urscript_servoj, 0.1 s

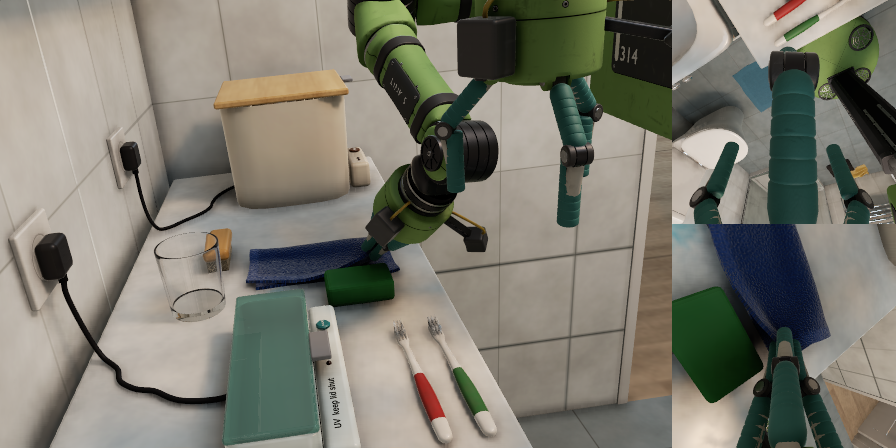R joints 93 5 -121 108 72 -104 92, 420 -117 883, 34 -62 -71, 10 -73 68, 5. L joints 96 60 -73 132 -72 104 -106, 340 211 1063, 0 0 -100, 0 -100 0, 102. Torso joints 731. Camera 515 627 1233, -6 -92 -38, -99 10 -9
servoj([1.6149, 0.0913, -2.1084, 1.8868, 1.2504, -1.8105, 1.6103]) # right
rq_move(243) # right
servoj([1.6809, 1.0525, -1.2808, 2.3050, -1.2647, 1.8156, -1.8422]) # left
rq_move(0) # left
set_torso([0.731])

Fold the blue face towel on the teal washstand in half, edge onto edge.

servoj([1.6038, 0.0978, -2.1339, 1.9580, 1.2032, -1.8147, 1.6812]) # right
rq_move(255) # right
